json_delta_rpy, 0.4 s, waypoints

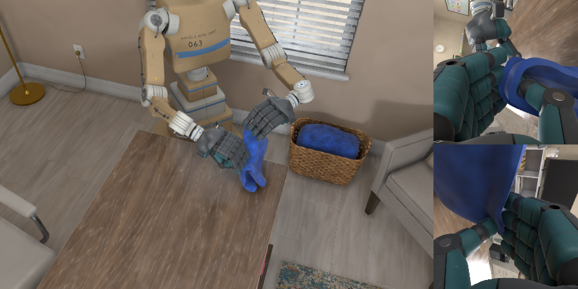R 865 -212 955, 74 56 -37, 27 26 93, 1, tips 0 -25 177, 43 2 183, 14 2 183, -14 2 183, -43 2 183. L 771 -93 990, 17 -96 -24, -31 18 -93, 2, tips 0 19 180, 43 -8 184, 14 -8 184, -14 -8 184, -43 -8 184. Camera 1728 -751 2145, -61 31 -73, 45 89 0

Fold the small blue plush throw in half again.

{"right": {"position": {"x": -21.0, "y": -22.0, "z": -26.2}, "rotation": {"roll": -0.3, "pitch": -0.1, "yaw": -0.2}, "grip": 0.00, "thumb": {"thumb_x": 0.0, "thumb_y": 17.1, "thumb_z": -5.8}, "index": {"index_x": 0.0, "index_y": -9.3, "index_z": -4.5}, "middle": {"middle_x": 0.0, "middle_y": -9.3, "middle_z": -4.5}, "ring": {"ring_x": 0.0, "ring_y": -9.3, "ring_z": -4.5}, "little": {"little_x": 0.0, "little_y": -8.7, "little_z": -4.7}}, "left": {"position": {"x": -26.4, "y": -20.3, "z": -29.8}, "rotation": {"roll": 2.2, "pitch": -10.5, "yaw": -5.0}, "grip": 0.00, "thumb": {"thumb_x": 0.0, "thumb_y": -26.0, "thumb_z": -12.0}, "index": {"index_x": 0.0, "index_y": 11.5, "index_z": -4.9}, "middle": {"middle_x": 0.0, "middle_y": 11.5, "middle_z": -4.9}, "ring": {"ring_x": 0.0, "ring_y": 11.5, "ring_z": -4.9}, "little": {"little_x": 0.0, "little_y": 11.5, "little_z": -4.9}}}
